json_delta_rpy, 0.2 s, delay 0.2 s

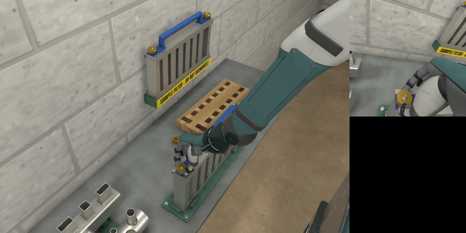R 72 -488 197, 34 -11 -93, -49 -87 -8, 11, tips 8 28 123, 18 64 125, 6 45 62. Base. Camera 500 -213 844, -61 -42 -67, -58 82 0

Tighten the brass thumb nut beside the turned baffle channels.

{"arm": {"grip": 0.00}}
